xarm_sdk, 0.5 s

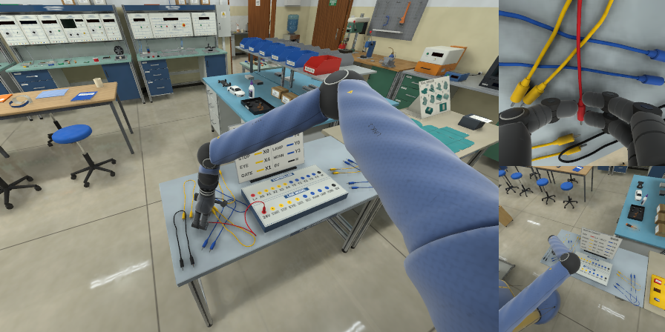R 704 141 5, -5 20 -98, -95 29 11, 6, tips 0 -17 159, 15 9 160, -15 14 160. Base. Head -5 38. Camera 144 -10 752, 78 -7 -62, -9 -100 0
arm.set_servo_cartesian([703.8, 141.1, 5.4, 173.7, 10.0, -108.0])
arm.set_gripper_position(34)
arm.move_thumb(0.0, -16.8, 158.6)
arm.move_index(15.2, 9.5, 160.2)
arm.move_middle(-15.2, 14.0, 160.2)
base.move(0.0, 0.0, 0.0)
head.move(-5.0, 38.1)

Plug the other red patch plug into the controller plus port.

arm.set_servo_cartesian([703.8, 141.3, 5.1, 173.7, 10.1, -108.0])
arm.set_gripper_position(0)
arm.move_thumb(0.0, -7.8, 154.5)
arm.move_index(15.2, 5.4, 156.8)
arm.move_middle(-15.2, 4.9, 156.7)
